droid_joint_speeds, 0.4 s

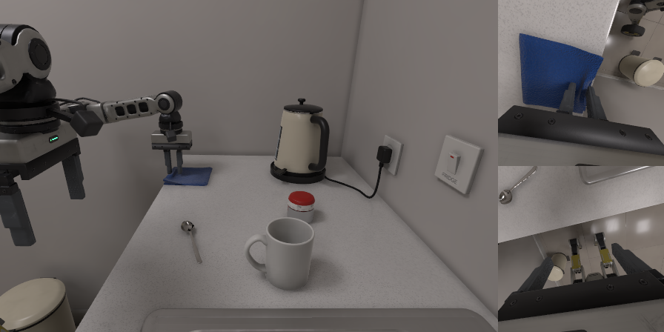R joints 112 14 -81 100 -66 99 -90, 341 10 1061, 0 0 -100, 0 -100 0, 110. L joints 70 80 -59 93 87 -101 -78, 400 475 934, 0 1 -100, -100 0 0, 21. Torso joints 347. Camera 607 -348 1275, 3 93 -37, 100 -2 2

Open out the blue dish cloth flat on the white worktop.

[0.00, 0.00, 0.00, 0.00, 0.00, 0.00, 0.00, 0.00, 0.00, 0.00, 0.00, 0.00, 0.00, 0.00, 0.00, 0.71, 0.000]
